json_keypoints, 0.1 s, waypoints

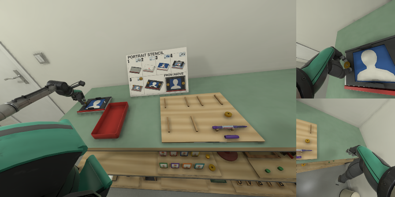R 532 -199 242, 0 0 -100, 100 0 0, 96, tips 15 -12 123, 21 106 124, 4 106 125, -13 107 122, -28 104 102. L 254 809 39, 0 0 -100, -50 -87 0, 11, tips 19 -28 125, 16 -64 126, 7 -45 63, -10 -43 56, -22 -42 51. Base. Head 41 26. Camera 167 60 408, 56 59 -58, 64 -76 -14
{"right": {"points": [532.3, -198.6, 361.7, 474.1, -198.6, 241.8, 590.1, -198.6, 241.6], "thumb": [15.0, -12.0, 123.1], "index": [21.1, 105.7, 124.2], "middle": [4.0, 106.2, 125.3], "ring": [-12.5, 106.7, 121.6], "little": [-28.2, 104.4, 102.2]}, "left": {"points": [254.5, 808.4, 158.7, 246.2, 795.2, 38.6, 261.9, 822.5, 38.7], "thumb": [18.8, -28.2, 124.7], "index": [15.7, -64.4, 125.6], "middle": [6.9, -44.8, 62.8], "ring": [-10.5, -42.7, 56.0], "little": [-22.1, -42.1, 50.8]}, "base": [0.0, 0.0, 0.000], "head": [0.715, 0.460]}

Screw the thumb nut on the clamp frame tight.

{"right": {"points": [531.8, -199.1, 361.7, 473.7, -199.0, 241.8, 589.7, -199.1, 241.7], "thumb": [14.9, -11.9, 123.1]}, "left": {"points": [254.5, 808.8, 158.7, 244.5, 792.8, 38.7, 263.6, 825.5, 38.7], "thumb": [17.4, -21.2, 124.2], "index": [15.4, -71.5, 125.3], "middle": [6.9, -44.4, 64.8], "ring": [-10.6, -42.8, 57.4], "little": [-21.4, -41.1, 51.9]}, "base": [0.2, -0.3, 0.000], "head": [0.713, 0.460]}
